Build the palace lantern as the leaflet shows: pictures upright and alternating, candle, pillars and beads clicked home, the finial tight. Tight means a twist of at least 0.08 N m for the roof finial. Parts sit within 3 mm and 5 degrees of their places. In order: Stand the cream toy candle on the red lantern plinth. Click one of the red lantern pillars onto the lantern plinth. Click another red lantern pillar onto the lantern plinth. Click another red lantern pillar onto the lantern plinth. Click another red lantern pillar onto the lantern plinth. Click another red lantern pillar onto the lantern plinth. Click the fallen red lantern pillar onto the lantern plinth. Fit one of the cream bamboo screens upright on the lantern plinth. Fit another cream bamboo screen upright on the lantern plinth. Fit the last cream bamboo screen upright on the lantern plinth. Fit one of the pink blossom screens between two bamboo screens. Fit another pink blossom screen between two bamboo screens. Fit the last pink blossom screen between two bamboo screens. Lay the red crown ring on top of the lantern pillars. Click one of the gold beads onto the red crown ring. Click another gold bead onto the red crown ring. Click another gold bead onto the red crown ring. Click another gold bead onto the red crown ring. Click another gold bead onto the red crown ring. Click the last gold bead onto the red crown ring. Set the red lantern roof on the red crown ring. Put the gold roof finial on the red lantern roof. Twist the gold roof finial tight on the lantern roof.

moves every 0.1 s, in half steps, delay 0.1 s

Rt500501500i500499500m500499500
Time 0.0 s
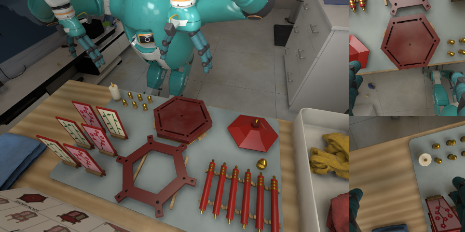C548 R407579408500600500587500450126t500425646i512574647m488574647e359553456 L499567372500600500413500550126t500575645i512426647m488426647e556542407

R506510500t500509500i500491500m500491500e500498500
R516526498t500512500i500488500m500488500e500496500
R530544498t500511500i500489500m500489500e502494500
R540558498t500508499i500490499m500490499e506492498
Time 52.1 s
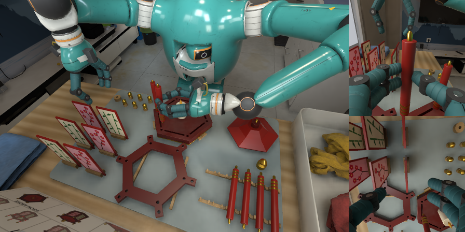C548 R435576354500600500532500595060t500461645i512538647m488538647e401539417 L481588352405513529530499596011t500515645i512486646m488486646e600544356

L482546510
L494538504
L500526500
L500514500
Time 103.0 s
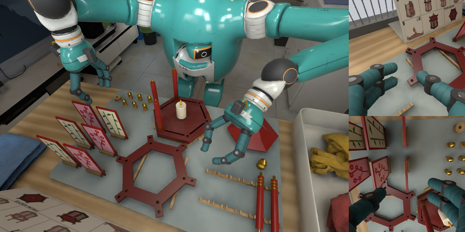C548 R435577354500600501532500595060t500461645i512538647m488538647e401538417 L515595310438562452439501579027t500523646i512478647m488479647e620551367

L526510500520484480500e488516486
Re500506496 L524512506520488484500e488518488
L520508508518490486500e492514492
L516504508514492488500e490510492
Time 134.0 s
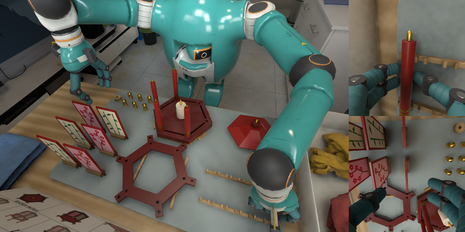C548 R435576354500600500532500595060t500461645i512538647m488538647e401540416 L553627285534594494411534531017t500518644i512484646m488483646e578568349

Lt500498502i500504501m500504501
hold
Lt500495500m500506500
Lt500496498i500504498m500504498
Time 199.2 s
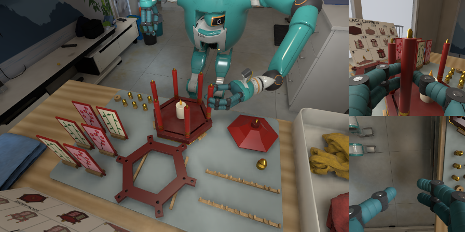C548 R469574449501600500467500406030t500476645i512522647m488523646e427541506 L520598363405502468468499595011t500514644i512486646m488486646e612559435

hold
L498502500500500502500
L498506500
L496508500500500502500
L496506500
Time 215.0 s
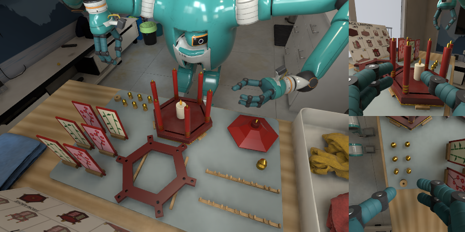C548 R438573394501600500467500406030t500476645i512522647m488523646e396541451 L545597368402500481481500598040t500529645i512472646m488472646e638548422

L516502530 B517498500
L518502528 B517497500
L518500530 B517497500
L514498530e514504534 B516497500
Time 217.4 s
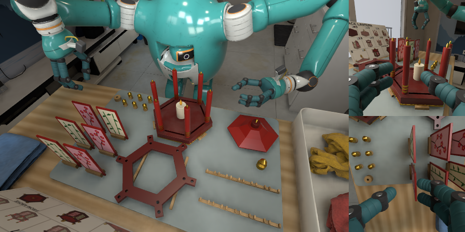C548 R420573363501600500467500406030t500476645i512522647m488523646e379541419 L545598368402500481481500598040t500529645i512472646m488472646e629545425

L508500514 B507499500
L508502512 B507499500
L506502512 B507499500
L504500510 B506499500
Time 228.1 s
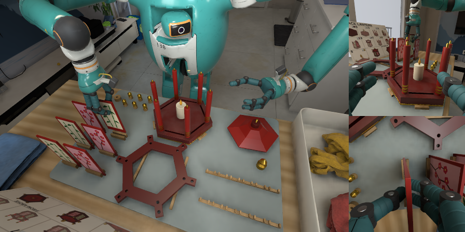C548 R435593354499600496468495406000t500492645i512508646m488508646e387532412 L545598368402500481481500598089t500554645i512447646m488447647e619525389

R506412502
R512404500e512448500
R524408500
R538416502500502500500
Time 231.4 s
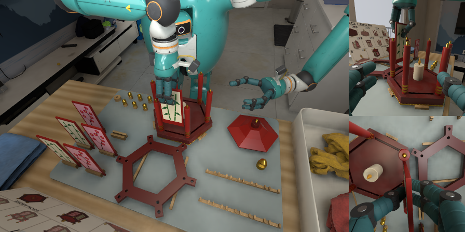C548 R488587351498600493466493406000t500492645i512508646m488508646e425526394 L545597368402500481481500598089t500554645i512447646m488447647e619525389

R500530500
R500520500
R500514500
R502508502
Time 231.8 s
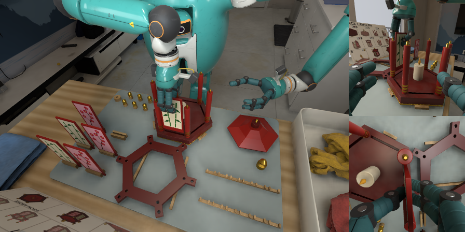C548 R488593351498600493466493406000t500492645i512508646m488508646e425529393 L545598368402500481481500598089t500554645i512447646m488447647e619525389

hold
R500500500
hold
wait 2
R500504500
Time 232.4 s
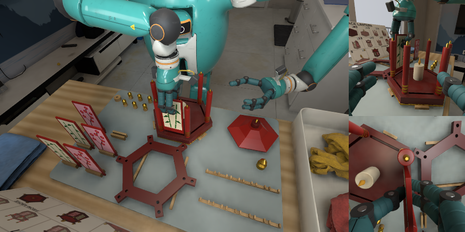C548 R488594351498600493466493406000t500492645i512508646m488508646e425529393 L545598368402500481481500598089t500554645i512447646m488447647e619525389

R500508498500498502500
R502510498
R502508498
R500506500
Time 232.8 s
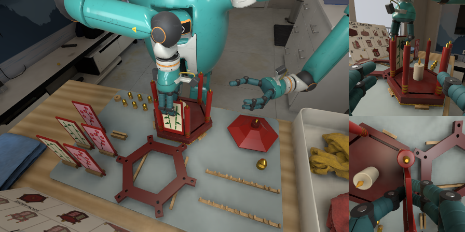C548 R488596350498600493467493406000t500492645i512508646m488508646e426530393 L545598368402500481481500598089t500554645i512447646m488447647e619525389

hold
hold
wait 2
R500500500502500500500
R500500500502498498500
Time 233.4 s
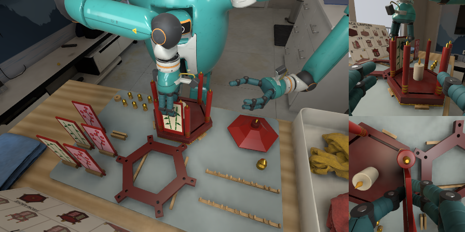C548 R488596351498600493467493406000t500492645i512508646m488508646e426530393 L545598368402500481481500598089t500554645i512447646m488447647e619525389

R502502500
R500502500500500500500
R500504500
hold
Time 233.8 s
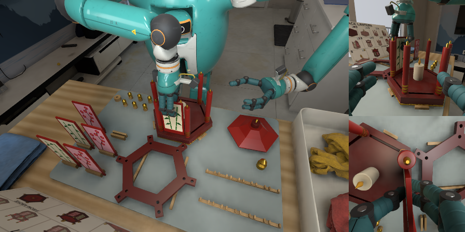C548 R488597351498600494467494406000t500492645i512508646m488508646e426531393 L545598368402500481481500598089t500554645i512447646m488447647e619525389

R500504500
R500504500
R500506500
R500506500
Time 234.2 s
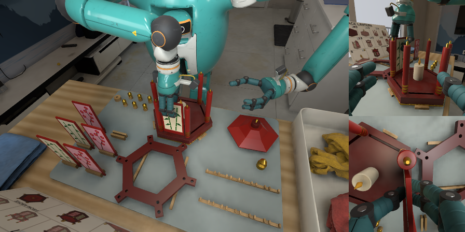C548 R488597351498600494467494406000t500492645i512508646m488508646e426531393 L545598368402500481481500598089t500554645i512447646m488447647e619525389

R500506500
R500506500
R500506500
R500506500
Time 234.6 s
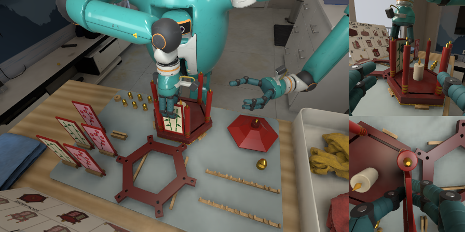C548 R488599351498600494467494406000t500492645i512508646m488508646e426532393 L545598368402500481481500598089t500554645i512447646m488447647e619525389

R500508500
R500508500
hold
R500502500
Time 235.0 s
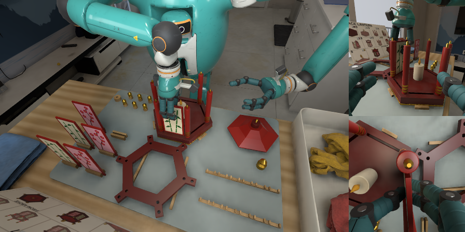C548 R488600350498600494467494406000t500492645i512508646m488508646e426533393 L545598368402500481481500598089t500554645i512447646m488447647e619525389

hold
hold
hold
hold
R500502500
R500504500
hold
R500500500
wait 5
Rt500514494i500488495m500488495
Rt500501500i500499500m500499500
Rt500499500i500501500m500501500
Rt500498500i500502500m500502500
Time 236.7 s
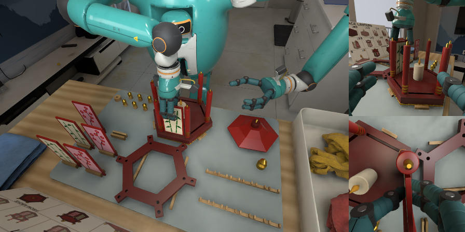C548 R488600350498600494467494406002t500490646i512510647m488510646e426533393 L545598368402500481481500598089t500554645i512447646m488447647e619525389

Rt500497499i500503499m500503499
Rt500493500i500507500m500507500
Rt500490500i500509500m500509500
Rt500493500i500507500m500506500
Rm500503500
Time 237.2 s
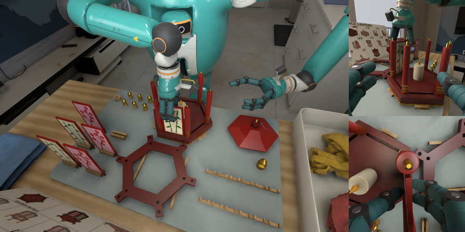C548 R488601350498600494467494406018t500482645i512517647m488517646e426533393 L545598368402500481481500598089t500554645i512447646m488447647e619525389

Rt500499500
hold
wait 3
R500490500
R500472500
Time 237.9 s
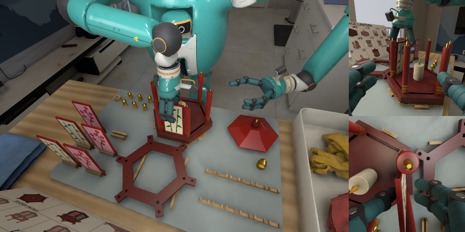C548 R488601350498600494467494406021t500480645i512519646m488518646e426533393 L545598368402500481481500598089t500554645i512447646m488447647e619525389

R500448500
R500426500
R490420500
R474432498
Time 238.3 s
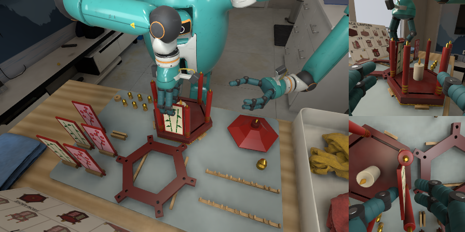C548 R488588350498600494467493406021t500480645i512519646m488518646e425526394 L545598368402500481481500598089t500554645i512447646m488447647e619525389

R450454495
R422478493e440484519
R404492493
R398496493
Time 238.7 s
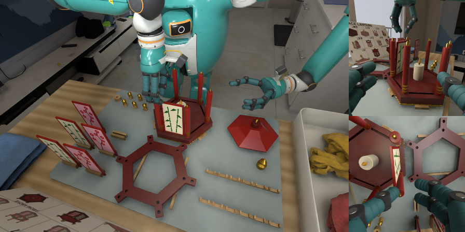C548 R475580349498600494467493406021t500480645i512519646m488518646e413522397 L545598368402500481481500598089t500554645i512447646m488447647e619525389

R400498493
R400498491
R400498491
R400500491e446498535
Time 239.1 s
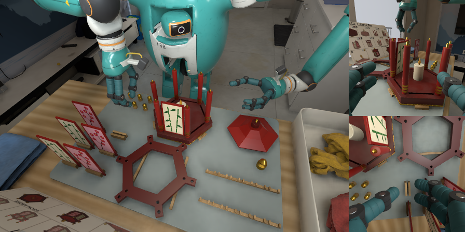C548 R456579348498600494467494406021t500480645i512519646m488518646e402523402 L545598368402500481481500598089t500554645i512447646m488447647e619525389

R400504493
R402510493
R400516491
R400516491
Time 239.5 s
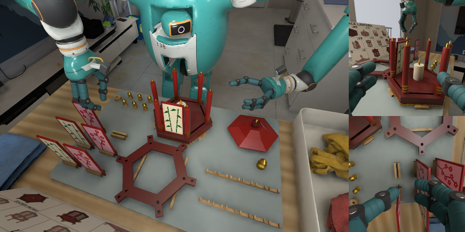C548 R432580346498600494467494406021t500480645i512519646m488518646e389525412 L545598368402500481481500598089t500554645i512447646m488447647e619525389

R402516491
R404516491e474506524
R418526493
R446544497
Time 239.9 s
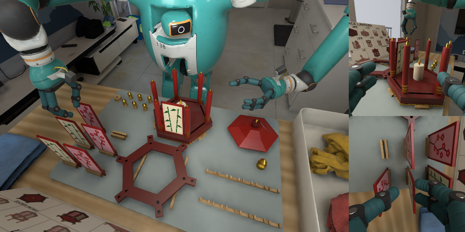C548 R413583344499600494467494406021t500480645i512519646m488518646e384527416 L545598368402500481481500598089t500554645i512447646m488447647e619525389

R472562500
R492568500
R500564500
R502550502
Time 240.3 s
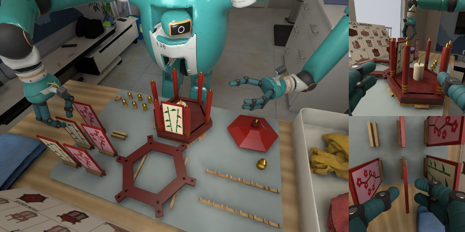C548 R405597344498600494467494406021t500480645i512519646m488518646e381534418 L545598368402500481481500598089t500554645i512447646m488447647e619525389

R500534502
R500520500500500500500
R500510500
hold
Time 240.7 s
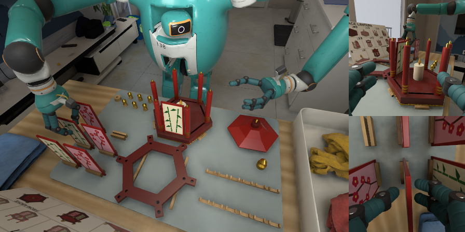C548 R405603344498600494467494406021t500480645i512519646m488518646e381537417 L545598368402500481481500598089t500554645i512447646m488447647e619525389

hold
hold
Rt500504500i500496500m500496500
hold
Rt500505500i500496500
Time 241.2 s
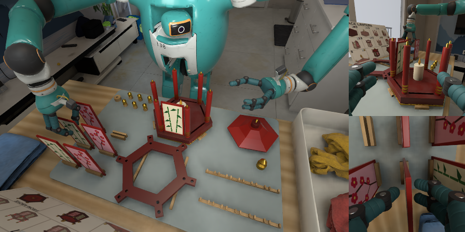C548 R405604344498600494467494406018t500482645i512518646m488517646e381537418 L545598368402500481481500598089t500554645i512447646m488447647e619525389

Rt500504500i500495500m500496500
Rt500504500
Rt500504500i500495500m500496500
Rt500504500i500495500m500496500
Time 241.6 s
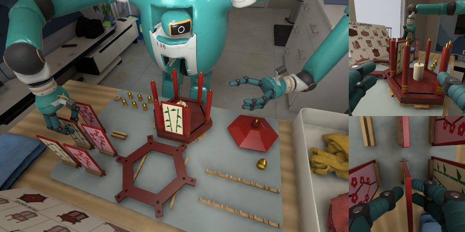C548 R405604344498600494467494406008t500487645i512513646m488512646e381537417 L545598368402500481481500598089t500554645i512447646m488447647e619525389

Rt500504500i500495500m500496500
Rt500504500i500495500m500496500
Rt500499500i500500499m500499500
Rt500509496i500493497m500494498
Rt500519490i500486493m500487494
Rt500527484i500479490m500481490
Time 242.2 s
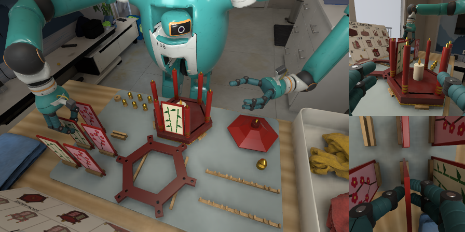C548 R405604344498600494467494406001t500491645i512508646m488509646e381537417 L545598368402500481481500598089t500554645i512447646m488447647e619525389

Rt500525485m500481490
Ri500479490m500480490
hold
hold
R500490500
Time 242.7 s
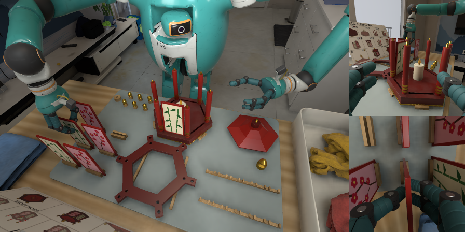C548 R405604344498600494467494406000t500492645i512508646m488508646e381537418 L545598368402500481481500598089t500554645i512447646m488447647e619525389

R500476500e500480498
R500452498
R498436500
R500414500
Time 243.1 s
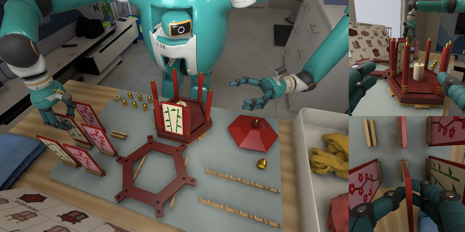C548 R405595344498600494467494406000t500492645i512508646m488508646e381532418 L545598368402500481481500598089t500554645i512447646m488447647e619525389

R500400500
R500392500
R502394502e512448500
R518406510502492500500
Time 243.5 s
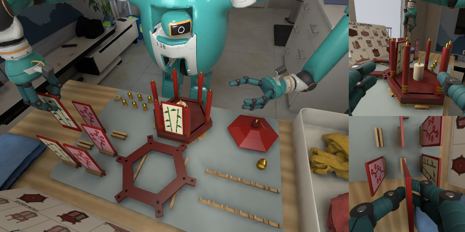C548 R405575344498600494467494406000t500492645i512508646m488508646e382525418 L545598368402500481481500598089t500554645i512447646m488447647e619525389

R538426522502482500500
R564450535500472500500
R580462545500466500500
R589470549500462500500
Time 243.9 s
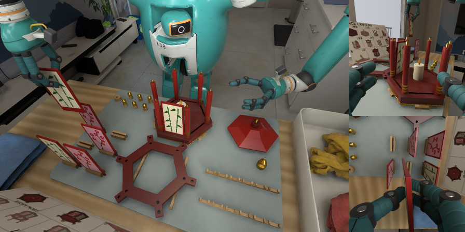C548 R418560351499600494486494401000t500492645i512508646m488508646e383516419 L545598368402500481481500598089t500554645i512447646m488447647e619525389

R589472551502462500500e508478500
R589472549502462500500
R589474549502462500500
R591484551500462498500
